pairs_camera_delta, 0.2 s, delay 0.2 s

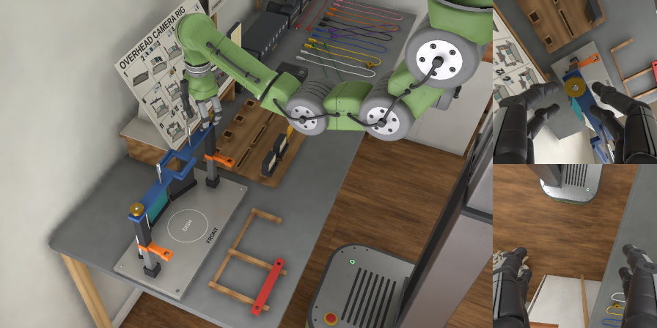R 562 -236 1503, 0 68 73, -96 -19 18, 126, tips 18 -74 147, 18 74 147, -18 74 147, -18 -74 147. L -113 -120 1266, 0 68 74, 57 61 -56, 44, tips 19 30 147, 18 -30 146, -18 -30 147, -18 29 147. Base. Camera 1133, 0 -68 -73

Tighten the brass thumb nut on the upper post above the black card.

R: position x=+0 y=+0 z=+0 rotation rx=+0.1 ry=+0.0 rz=+0.0 middle middle_x=+0 middle_y=+0 middle_z=+0 ring ring_x=+0 ring_y=+0 ring_z=+0 | L: position x=+14 y=+6 z=-4 rotation rx=+0.2 ry=-36.6 rz=-39.6 grip=-1 thumb thumb_x=+0 thumb_y=+1 thumb_z=-1 index index_x=+0 index_y=+0 index_z=+0 middle middle_x=+0 middle_y=+0 middle_z=+0 ring ring_x=+0 ring_y=+0 ring_z=+0 | base forward=+0 left=+0 turn_left=+0.0
